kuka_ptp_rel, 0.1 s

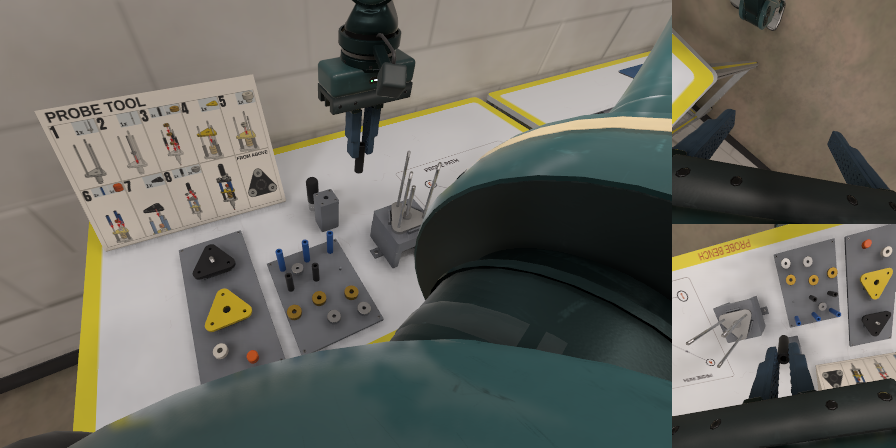R joints -4 115 10 124 114 -80 54, 336 -354 1100, 1 1 -100, 34 94 1, 13. L joints 87 96 -94 136 -94 85 -123, 278 361 982, 0 -1 -100, -29 96 -1, 110. Torso joints 442. Base. Head -45 49. Camera 85 -55 1367, 47 -47 -75, -70 -71 0

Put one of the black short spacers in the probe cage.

R: PTP_REL {A1 5.18, A2 -2.40, A3 -4.53, A4 -1.90, A5 -1.56, A6 -2.75, A7 -3.12}
R: GRIP(0.0)
